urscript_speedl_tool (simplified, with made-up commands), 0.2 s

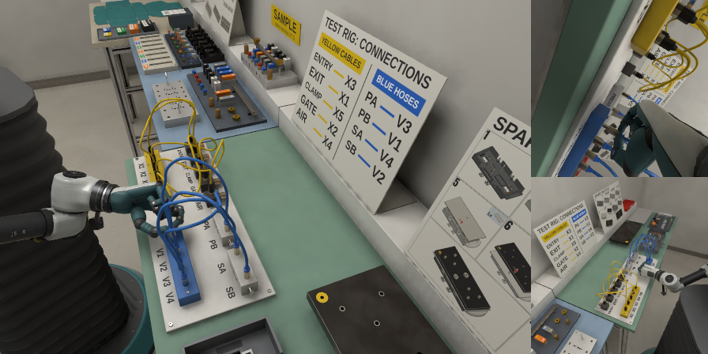R -185 556 503, 71 20 -68, 69 4 73, 0, tips 18 36 106, 19 56 108, 6 45 62, -10 43 56, -22 42 51. Base. Camera 1480, 0 64 77, 100 0 0

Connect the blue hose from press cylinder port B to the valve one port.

speedl(in_tool([0.015, -0.002, 0.003, 0.00, 0.00, 0.00]), a=5)
rq_move(255)
set_thumb([0.000, 0.000, 0.000])
set_index([0.000, 0.000, 0.000])
set_middle([0.000, 0.000, 0.000])
set_ring([0.000, 0.000, 0.000])
set_little([0.000, 0.000, 0.000])
set_base([0.000, 0.000, 0.00])
